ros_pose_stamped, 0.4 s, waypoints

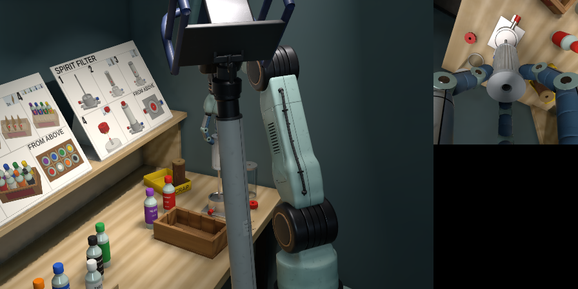R 467 -70 252, -2 1 -100, 83 56 -1, 36, tips 0 -26 146, 23 14 146, -22 12 147. Base. Camera -851 728 871, 79 -47 -38, -52 -86 -1
pose: {position: {x: 0.4675, y: -0.0698, z: 0.2524}, orientation: {x: -0.471, y: -0.882, z: 0.000, w: 0.013}}
gripper: {position: 0.0356}
thumb: {thumb_x: 0.0000, thumb_y: -0.0256, thumb_z: 0.1462}
index: {index_x: 0.0227, index_y: 0.0136, index_z: 0.1458}
middle: {middle_x: -0.0222, middle_y: 0.0123, middle_z: 0.1467}
base: {forward: 0.0000, left: 0.0000, turn_left: 0.000}

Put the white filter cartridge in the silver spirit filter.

pose: {position: {x: 0.4674, y: -0.0697, z: 0.1850}, orientation: {x: -0.471, y: -0.882, z: 0.000, w: 0.012}}
gripper: {position: 0.0201}
thumb: {thumb_x: 0.0000, thumb_y: -0.0131, thumb_z: 0.1407}
index: {index_x: 0.0077, index_y: 0.0051, index_z: 0.1393}
middle: {middle_x: -0.0052, middle_y: 0.0027, middle_z: 0.1387}
base: {forward: -0.0001, left: 0.0001, turn_left: 0.000}
